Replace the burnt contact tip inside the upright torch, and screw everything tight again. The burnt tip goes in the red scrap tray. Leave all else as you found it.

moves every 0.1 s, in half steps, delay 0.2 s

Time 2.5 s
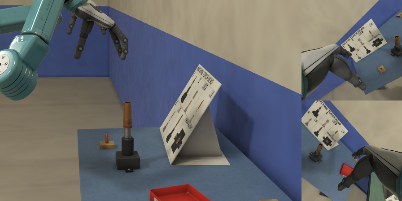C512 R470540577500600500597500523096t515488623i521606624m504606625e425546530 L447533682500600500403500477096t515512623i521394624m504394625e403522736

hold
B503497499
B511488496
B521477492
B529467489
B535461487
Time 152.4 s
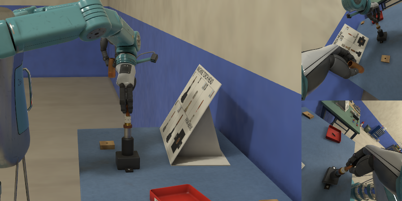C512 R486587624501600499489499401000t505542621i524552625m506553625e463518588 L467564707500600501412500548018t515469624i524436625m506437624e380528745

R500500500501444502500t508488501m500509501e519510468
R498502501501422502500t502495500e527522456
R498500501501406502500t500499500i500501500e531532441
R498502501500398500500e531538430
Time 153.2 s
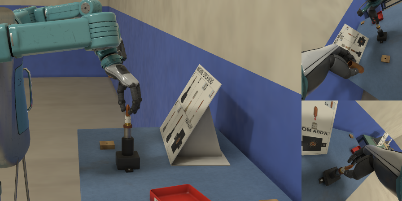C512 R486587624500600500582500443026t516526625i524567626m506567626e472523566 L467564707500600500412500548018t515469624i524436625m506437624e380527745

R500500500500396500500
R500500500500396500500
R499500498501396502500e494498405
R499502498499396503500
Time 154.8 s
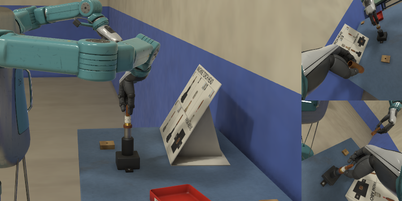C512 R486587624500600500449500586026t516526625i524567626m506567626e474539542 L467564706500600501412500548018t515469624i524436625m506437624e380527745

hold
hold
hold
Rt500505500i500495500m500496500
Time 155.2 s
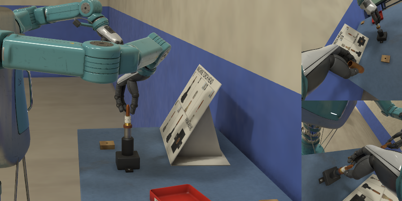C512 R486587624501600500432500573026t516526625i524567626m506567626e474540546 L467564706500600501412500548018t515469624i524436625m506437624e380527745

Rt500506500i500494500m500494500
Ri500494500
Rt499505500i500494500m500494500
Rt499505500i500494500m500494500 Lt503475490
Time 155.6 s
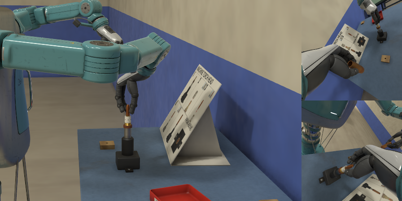C512 R486587624501600500432501573016t516531625i524562626m506562626e474540546 L467564707500600501412500548018t515469624i524436625m506437624e380527745

Ri500494500m500494500
Rt500505500i500493500m500494500
Rt500501500i500493500m500494500
R500500500500508500500t500503499i499497499m500498499
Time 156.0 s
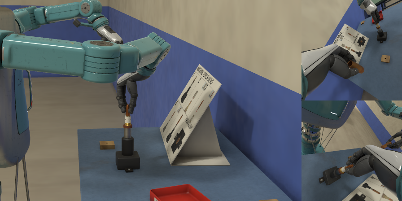C512 R486587624501600500432501573005t515535625i525555626m506556626e474540546 L467564707500600501412500548018t515470624i524436625m506437624e380527745

R500500500500532500500t501509497i498496498m500496497
R502500499500558500500t502516494i498495497m500495496e496490450
R502500499500580500500t502515495
R503498501500594500500t502513496m499494497 Li496516494
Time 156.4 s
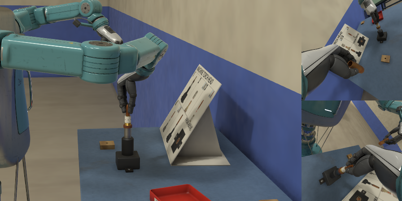C512 R486587624501600499450501587003t514536624i524554626m507555626e473539540 L467564706500600500412500548018t515470624i524436625m506437624e380527745

R501498502503592501500i498494497m499492496e490458452
R501498502503586501500t505514495i498494497
R501498502502584499500t507514495e496476486 Lt503473490m500513494
R501498502500586500500t508513496i498495498
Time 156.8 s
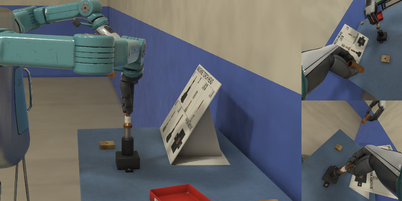C512 R486587624500600499513501599001t511538624i524552625m506555625e472531530 L467564706500600501412500548018t515470624i523436625m506437624e380528745

R503496501500588500500t509514495m499492496 Lt503472489i498517494
R503496501502596499500m499490495
R505498502502604499500t510511496i499498499m499491495
R505498502502608499500t510512496i499497499m500490495
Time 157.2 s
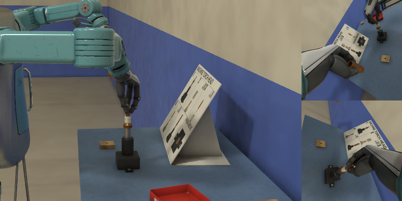C512 R485587624500600499570501571000t511539623i524551624m506556626e473530534 L467564707500600501412500548018t515470624i523436625m506437624e380528745

R507498501499610498500t510514495m500489495e509502598
R506498499497610499500i499499500
R506498498498610501500t505515495i500502501e496494599
R503500497498608501500e489464596
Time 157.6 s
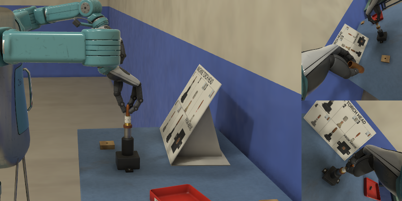C512 R486587625500600500600500501000t517538624i523547623m507557626e474532552 L466564707500600501412500548018t515470624i523436625m506437624e380527745

R500500496497608499500t500514495m498487493e482456595
R498500496497608499500t498512496i499496498m498488494 Lt502473489i498516494
R500500496500608500500t497511496e481512569
R498500496500608500500t497512496e477494560
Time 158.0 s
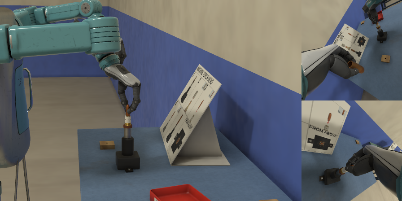C512 R487587625501600500571500430000t520540624i523550624m506556626e471527572 L467564707500600501412500548018t515470624i523436625m506437624e380527745

R498500496498602501500t497513495e476484556
R497500497498580501500i500499500e481490543
R496502500500554500500e482474534
R495502498501540502500e474446537
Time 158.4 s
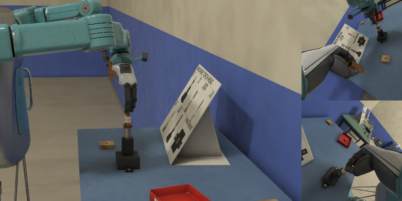C512 R487587625500600499508499400000t517538624i523548623m506556625e467526583 L467564707500600501412500548018t515470624i523436625m506437624e380528745

R496500500501526502500e475452528
R497500499502512499500
R497502499
Rt499514495i499500500
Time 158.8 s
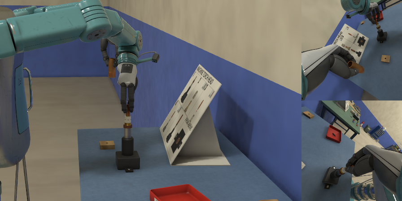C512 R487587625501600499487500401000t517538624i523548624m506556626e463518588 L467564707500600500412500548018t515470624i523436625m506437624e380527745

R500500500500500500500
hold
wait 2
Rt499514495m500489495
R496500500501498502500t499507498m500495498
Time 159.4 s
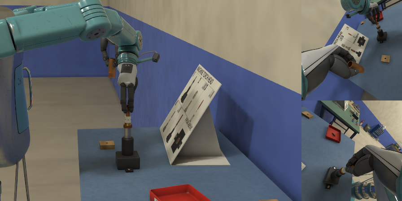C512 R487587624501600500487500401000t516538624i522548624m506556626e463518588 L467564707500600501412500548018t515470624i523436625m506437624e380527745

R494500501501496502500t500499500m499500500
Ri500501500m500501500
R494494501501496502500t500499500i500502500m500502500e503500497
R494474501501490502500t500498499i500503500m500502499e509500490
R494450496498482501500t500497499i500504500m500503499e510490476
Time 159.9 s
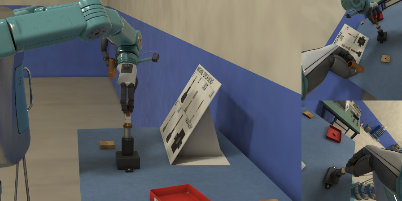C512 R487586625501600500488500401002t516536624i522549624m505558626e463518588 L467564707500600501412500548018t515470624i523436625m506437624e380527745

R496426491500456500500t499491500i501513500m500508500e515476459
R502416480500428500500t499486500i501520501m501513500e517454437 L500498496500498500500
R506436447500416500500t499487500i501520501m501513500e513426408 L504500479500486500500
R508464416500414500500t500491500i500512501e505414383 L507500460500472500500t501472489
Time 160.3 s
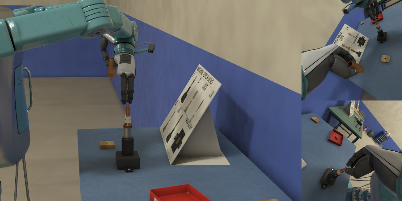C512 R486575623500600500513500401015t516530624i523558624m505563626e466512579 L467564707500600500412500548018t515470624i523436625m506437624e380527745

R505482400498416501500e501432363 L512502441500456500500
R503484399498418501500 L520500424500442500500
R501482400499420503500 L523498412500434500500
R504486396499420503500e475508324 L523496406500428500500
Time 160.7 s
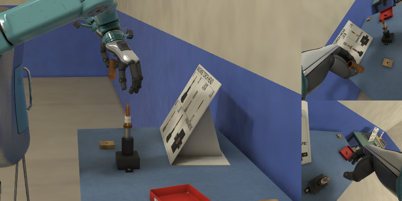C512 R488567606501600500569499427040t515519624i524574625m506574625e466498551 L469564697500600501403500525018t514470624i523436625m506437624e388522744

R509488394498420501500e455524317 L526494402499424498500
R510490391498418501500 L528496401499422498500
R506488391501418502500 L526498402499422498500
R500486393501418502500 L525498400499420498500
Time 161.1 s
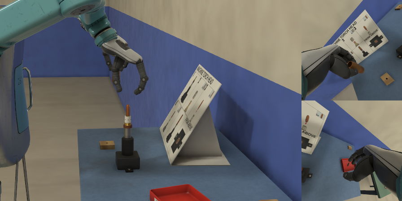C512 R489564584500600500598499479040t515519624i524574625m506574625e457502512 L474564677500600501404500473018t513470624i523436625m506437624e416506730

R498486399498422501500 L523498395499420498500
R498486409498428501500 L519500392500418500500t504473490e590472334
R502490428500442500500 L521500385500414500500e564470314
R503494446500458500500 L526498376499410498500
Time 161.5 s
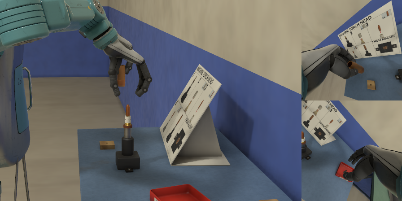C512 R489561562500600500593500536040t515519624i524574625m506574625e434518485 L479563656500600501435500424018t513470624i523437625m506437624e441498699

R503498471499476498500 L525504381498412496500e545548340
R502500490 L523514397499416498500e532572365
L518530434499432498500
L508548468499450498500
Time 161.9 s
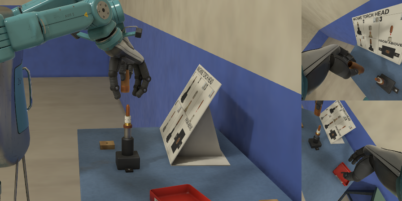C512 R490560553501600500580499560040t515519624i524574625m506574625e427523481 L484564631500600501495501400018t514470624i523437625m506437624e451505664

L503554492499470498500
L502552499e511542495
L503540501e509538507
L500528500
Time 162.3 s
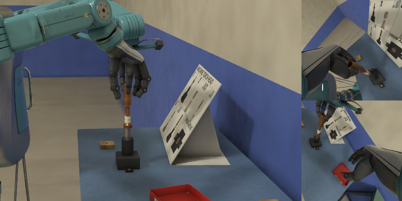C512 R490560553501600500580500560040t515519624i524574625m506574625e427522481 L486574624500600501527501404018t514470624i523437625m506437624e453515656

L500514500
L502506499
hold
hold
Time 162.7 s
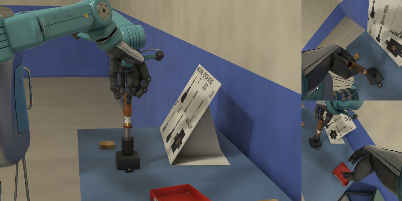C512 R490560553501600500580500560040t515519624i524574625m506574625e427523481 L486579624500600500527500404018t514470624i523437625m506437624e454519657

L500500500500498500500
L499498503
L499498503500500500500
L499500503
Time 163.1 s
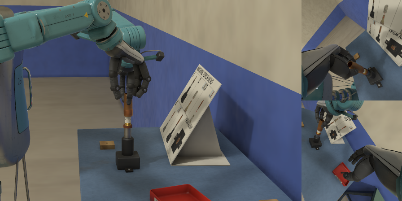C512 R490560553501600500580500560040t515519624i524574625m506574625e427523481 L486579624500600500528500404018t514470624i523437625m506437624e454519657

L498506501
L500510500
L500512500
L500512500e503514501
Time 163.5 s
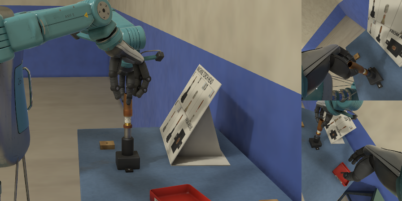C512 R490560553501600500580500560040t515519624i524574625m506574625e427523481 L486580625500600500527500404018t514470624i523437625m506437624e454520657

L500512500e503520503
L500512500e503516501
L500512500e502508499
L500512500
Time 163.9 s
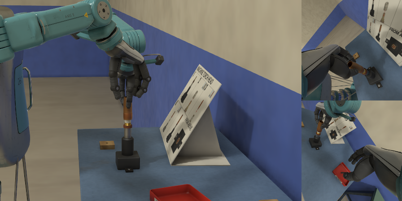C512 R490560553501600500580500560040t515519624i524574625m506574625e427522481 L486583625500600500527500404018t514470624i523437625m506437624e454523658

L500510500
L500510500
L500510500t505472489i498514495
L500498500
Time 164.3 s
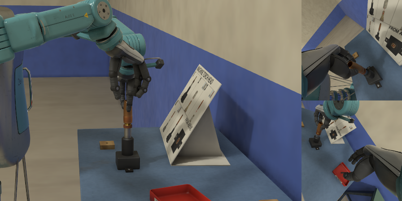C512 R490560553501600500580500560040t515519624i524574625m506574625e427523481 L486585624500600500527500404018t514471624i523437625m506438623e454524657

hold
hold
hold
hold
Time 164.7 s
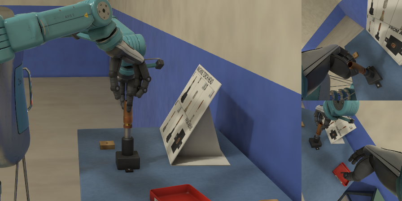C512 R490560553501600500580500560040t515519624i524574625m506574625e428523481 L486585624500600500527500404018t515471624i523437625m506438624e454524657

hold
L499498503500524500500e503502516
L499498503500554500500e505508533
L499498503500578500500
L499498503500594500500e504496555
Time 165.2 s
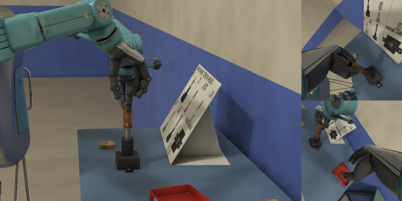C512 R490560553501600500580500560040t515519624i524574625m506574625e428523481 L486585624500600500509500400018t516471624i523437625m506438623e455525660

L501498502500602500500
L501498502500602500500t501471488e496472567
L501498502500602500500
L500498500501602502500
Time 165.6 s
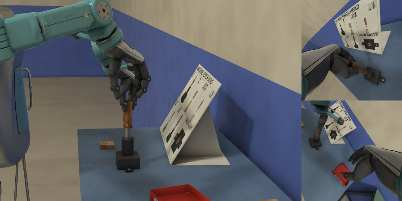C512 R490560553501600500580500560040t515519624i524574625m506574625e427523481 L486585625501600500441500419018t516471624i523437625m506438623e455522673

L500498500501604502500
L500498500500604500500
L500498500500602500500
L499500498499602503500e468500588
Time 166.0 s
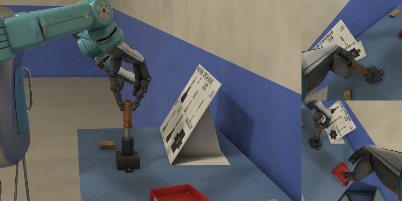C512 R490560553501600500580500560040t515519624i524574625m506574625e427523481 L486585625501600501402501482018t516470624i523436625m506438624e451519691

L499500498499604503500t501472489
L497500499499602503500
L497502499499592503500e479498537
L497502499499580503500
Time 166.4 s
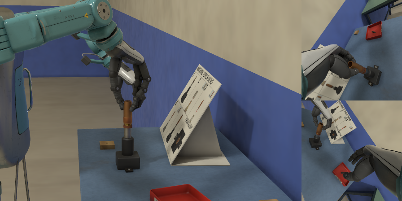C512 R490560553501600500580500560040t515519624i524574625m506574625e428523481 L486585625500600501421500562018t515470624i523436625m506437624e445520706

L497502499498574501500
L499500498498572501500
L499500498499570503500e511570495
L499500498501576502500e516584482
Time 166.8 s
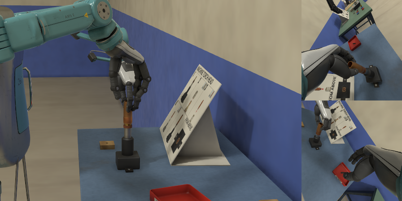C512 R490560553501600500580500560040t515519624i524574625m506574625e427523481 L486585624501600501459500591018t514470624i523436625m506437624e444522709

L500502500501588502500
L499502498501598502500
L499502498500604500500
L500500500502604499500
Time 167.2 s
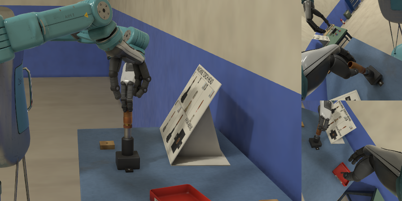C512 R490560553501600500580500560040t515519624i524574625m506574625e427523481 L486585624500600500520500598018t514470624i523436625m506437624e448536701

L499500498502604499500e532488391
L499500498502604499500
L499500498502604499500
L499500498504598498500e505484389
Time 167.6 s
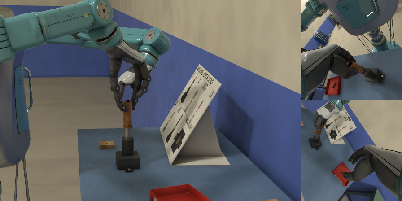C512 R490560553501600500580500560040t515519624i524574625m506574625e428523481 L486585624500600499583501556018t514470624i523437625m506437624e455536679

L499500498504582498500
L497500499503558497500
L498500501501530497500
hold
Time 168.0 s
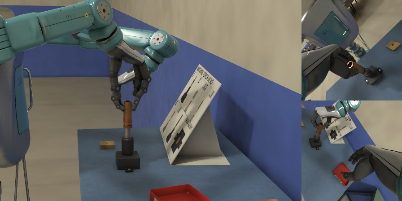C512 R490560553501600500580500560040t515519624i524574625m506574625e428523481 L486585624500600499600500501018t515471624i523437625m506438624e455534662

Li499513496
L500498500504500498500
hold
L500500500t502473490
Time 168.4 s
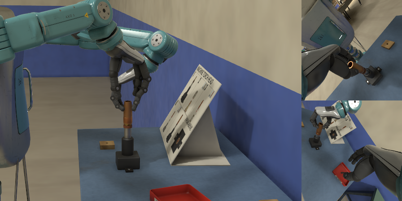C512 R490560553501600500580500560040t515519624i524574625m506574625e428523481 L486585624499600499600501496018t515471624i524437625m506438624e455534660

hold
L498498501500500500500t502474491i498512496m499511495
hold
hold
hold
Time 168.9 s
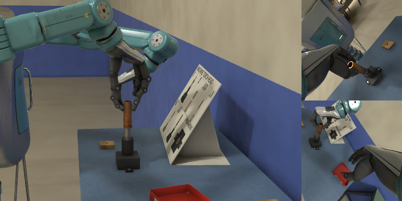C512 R490560553501600500580500560040t515519624i524574625m506574625e428523481 L486585624499600499600501496018t514472624i524438625m505439623e455534660

L500502500501498497500t501480494i499508498m500507497
L500504500503496497500t500494498i500502499m500502499
L500504500503490497500t500501500i500499500m500499500
L501504502501482497500t500501500i500498500m500498500
L501504502502464499500t500501500i500498500m500498500
L501502502502444499500t500501500i500497500m500497500
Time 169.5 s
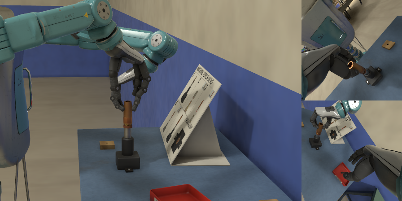C512 R490560553501600500580500560040t515519624i524574625m506574625e428523481 L486586624500600500600500501021t514474624i524437625m505438623e455535662

L503502501499420498500t501506500i500494500m500493501e500506587
L503500501499402498500t501507499i500492500m500491501
L501500502500392500500t501506500m501493501
L500500500500392500500t501502500m501496501e473502616
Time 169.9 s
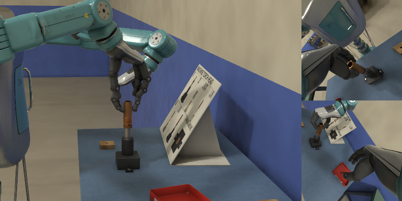C512 R490560553501600500580500560040t515519624i524574625m506574625e427523481 L486586624501600501589499546029t514477624i524432625m505433624e455536678

L500500500497392499500
L500498500497394499500t500499500
L500500500497400499500t500499500e468472574
L502500499497408499500e474450552
